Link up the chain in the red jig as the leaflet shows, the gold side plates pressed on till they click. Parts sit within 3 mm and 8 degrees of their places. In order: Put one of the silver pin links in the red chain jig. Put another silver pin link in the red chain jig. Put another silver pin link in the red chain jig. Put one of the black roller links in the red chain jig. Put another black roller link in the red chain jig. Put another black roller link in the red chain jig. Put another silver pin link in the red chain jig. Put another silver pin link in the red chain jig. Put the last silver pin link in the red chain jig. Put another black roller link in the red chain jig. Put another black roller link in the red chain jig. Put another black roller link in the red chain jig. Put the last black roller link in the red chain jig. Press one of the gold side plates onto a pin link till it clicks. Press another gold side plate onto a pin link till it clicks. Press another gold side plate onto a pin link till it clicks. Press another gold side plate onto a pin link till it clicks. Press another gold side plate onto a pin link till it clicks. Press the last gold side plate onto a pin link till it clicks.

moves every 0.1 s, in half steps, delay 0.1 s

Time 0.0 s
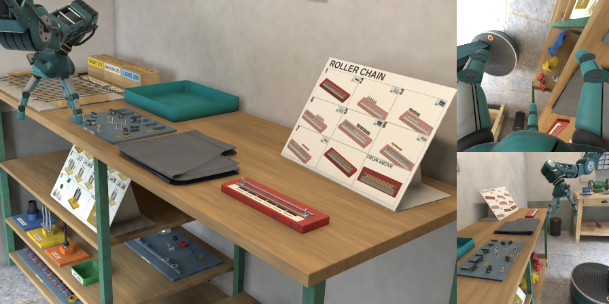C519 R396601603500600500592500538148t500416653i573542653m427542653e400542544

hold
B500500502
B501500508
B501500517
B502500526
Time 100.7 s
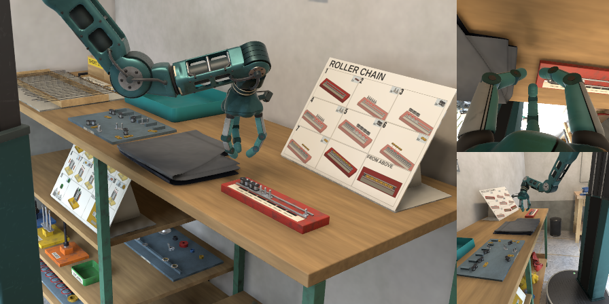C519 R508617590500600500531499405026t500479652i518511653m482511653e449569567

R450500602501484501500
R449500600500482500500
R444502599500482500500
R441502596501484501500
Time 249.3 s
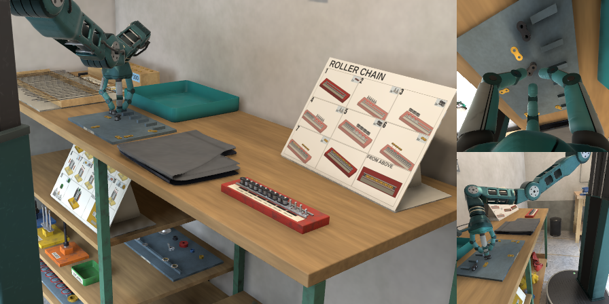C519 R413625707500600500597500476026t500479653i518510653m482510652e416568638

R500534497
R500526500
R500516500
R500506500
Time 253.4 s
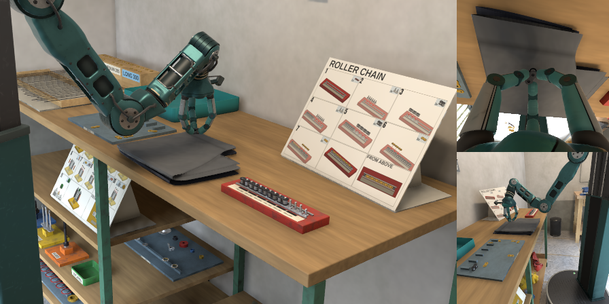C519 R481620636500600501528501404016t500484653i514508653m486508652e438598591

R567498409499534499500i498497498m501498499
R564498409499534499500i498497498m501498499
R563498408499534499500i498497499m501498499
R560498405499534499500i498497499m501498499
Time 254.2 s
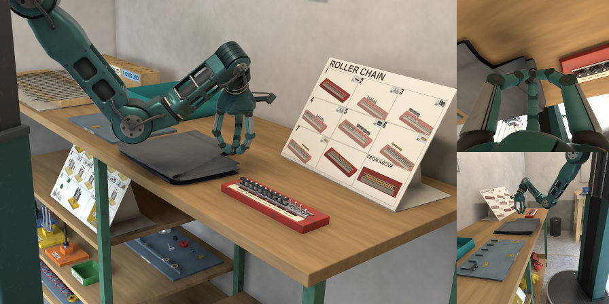C519 R507619596500600501478501402016t500484652i514508653m486508652e448597573

R556498401499534499500i498497499m501498499
R554500400499534499500i498497499m501498499
R553500398499534499500i498497499m501498499
R553500398500534500500i498497498m501498499
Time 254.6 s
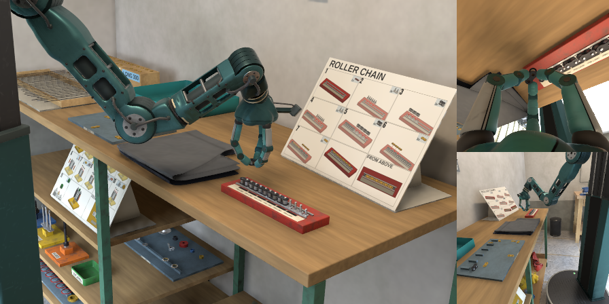C519 R519619575500600500455500410016t500484652i514508653m486508652e452593564

R553500398500534500500i498497498m501498499
R550504398499534499500i498497498m501498499
R549504400499534499500i498497499m501498499
R542504410499530499500i498497499m501498499
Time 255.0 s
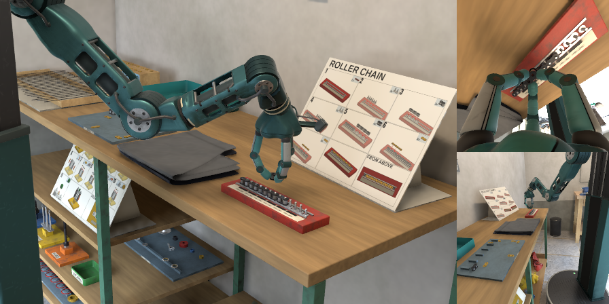C519 R530620554500600500435500424016t500484652i513508652m486508652e458587554

R535504426499526499500i498497499m501498499
R524506451499518499500i498497499m501498499
R513506471499510499500i498497499m501498499
R505504489499504499500i498497499m501498499
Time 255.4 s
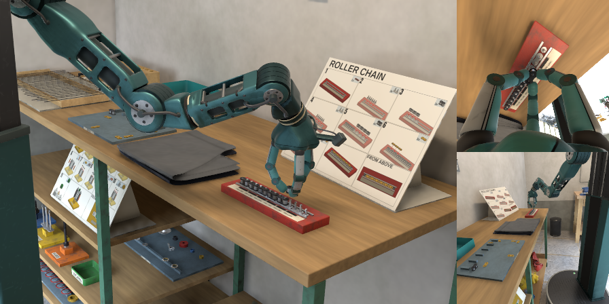C519 R537621540499600500423500436016t500484652i514508652m486508652e462581547

Ri498497499m501498500
Ri498497499m501498500
Ri498497499m501498500
Ri498497499m501498499
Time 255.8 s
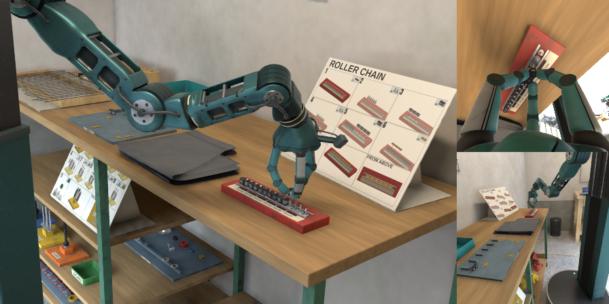C519 R537621539500600500422500437016t500484652i514508653m486508652e462581546

Ri498497499m501498499
Ri498497499m501498499
Ri498497498m501498499
Ri498497498m501498499
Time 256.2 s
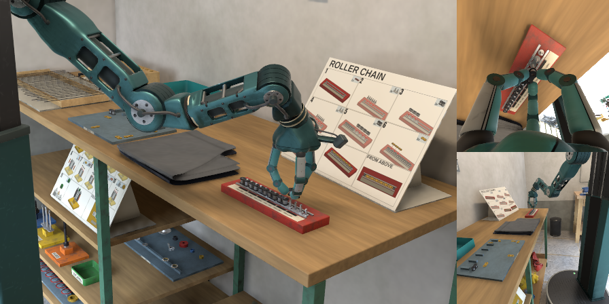C519 R537621539500600500422500437016t500484652i514508653m486508652e462581547

Ri498497498m501498499
R500500500i498497499m501498499
R500506500500502500500i498497499m501498499
R500512500i498497499m501498499
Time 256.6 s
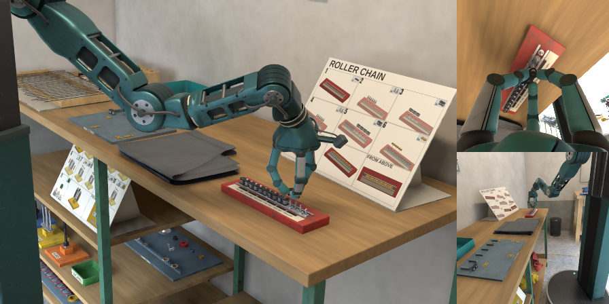C519 R537622539500600500422500437016t500484652i514508652m486508652e462581547

R500512500500502500500i498497499m501498499
R500508500i498497499m501498500
R501506501i498497499m501498500
Ri498497499m501498500
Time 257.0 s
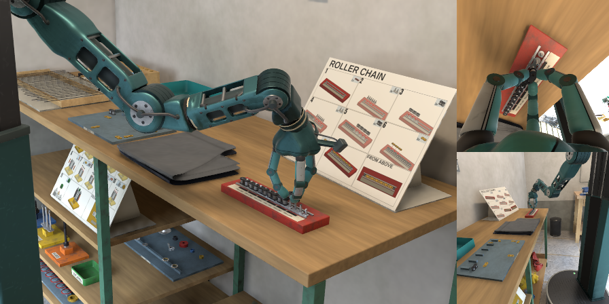C519 R537624539500600500422500438016t500484652i514508652m486508652e462582547

R500502503i498497499m501498499
R496502502i498497499m501498499
R496502499i498497499m501498499
R496502496i498497498m501498499
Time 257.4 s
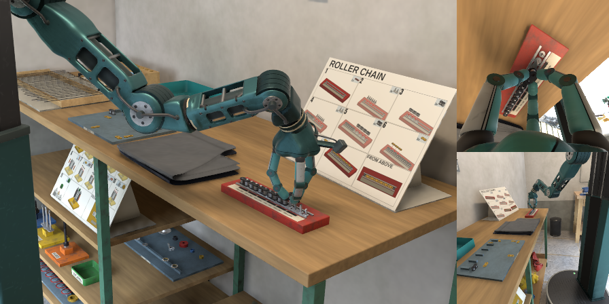C519 R537624540500600500422500438016t500484652i514508653m486508652e462582547

R498502496i498497498m501498499
R503500497i498497498m501498499
R504500498i498497499m501498499
R504500501i498497499m501498499
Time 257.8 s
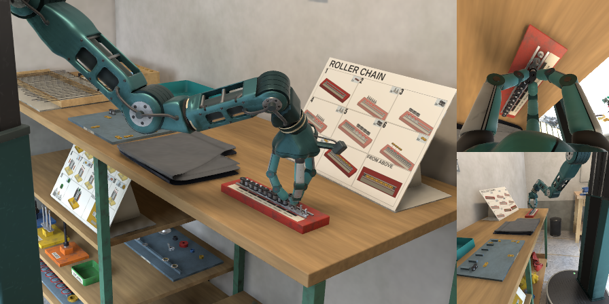C519 R537625539500600500422500438016t500484652i513508652m486508652e461582547

Ri498497499m501498499
R499498501i498497499m501498499
Ri498497499m501498499
R499500501i498497499m501498499
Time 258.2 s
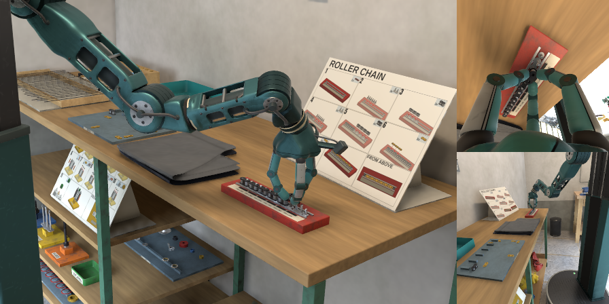C519 R537625539500600500422500438016t500484652i514508652m486508652e462582547

Ri498497499m501498500
Ri498497499m501498500
Ri498497499m501498500
Ri498497499m501498499
